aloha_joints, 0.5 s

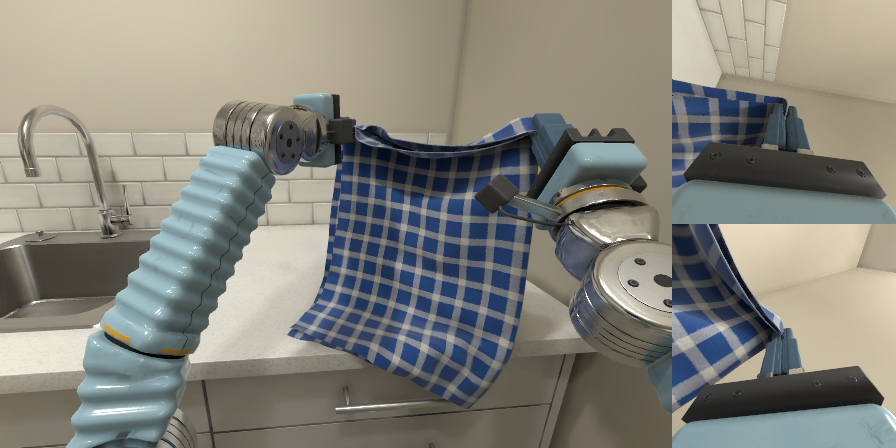R joints -49 61 75 53 8 -23 14, 262 435 1211, 21 80 57, -14 -55 82, 3. L joints 10 -48 -9 75 -53 46 -83, 43 612 1214, 51 85 7, -4 -6 100, 6. Torso joints 251. Camera -21 96 1201, 9 95 -29, 100 -9 0
[0.166, -0.842, -0.149, 1.306, -0.923, 0.802, -1.443, 0.07, -0.851, 1.064, 1.309, 0.919, 0.146, -0.408, 0.247, 0.03, 0.251]

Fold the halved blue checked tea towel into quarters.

[0.052, -0.813, -0.269, 1.321, -0.886, 0.842, -1.507, 0.03, -0.888, 1.122, 1.207, 0.848, 0.230, -0.376, 0.201, 0.02, 0.251]
